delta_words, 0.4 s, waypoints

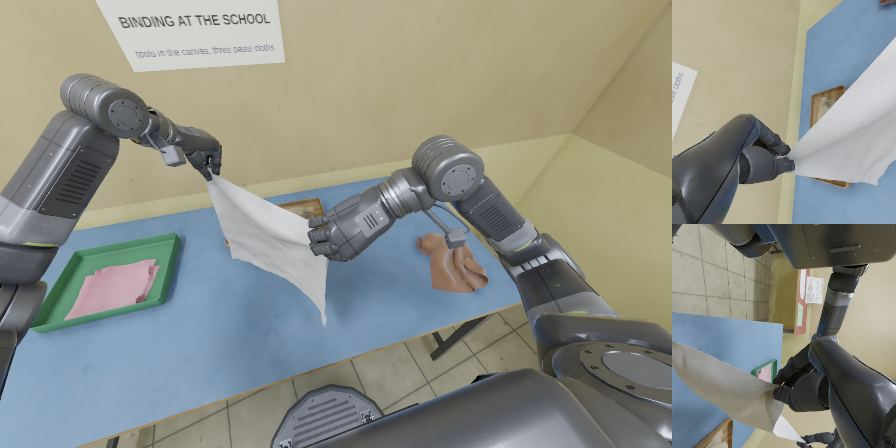R -20 318 254, -57 71 42, -59 0 -81, 0, tips 14 39 125, 21 53 126, 4 53 127, -12 47 121, -27 49 110. L -298 312 455, -25 95 18, -59 0 -81, 0, tips 16 -44 125, 22 -55 127, 4 -49 126, -13 -47 122, -28 -49 109. Base. Camera 673, 0 73 69, 100 0 0

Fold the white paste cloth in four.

R right 0 tipaway 0t503519493i499491497m501491496r500501501l500500500 L right 1t500481493i498512496m500506497r500500500l500500500 B500500500
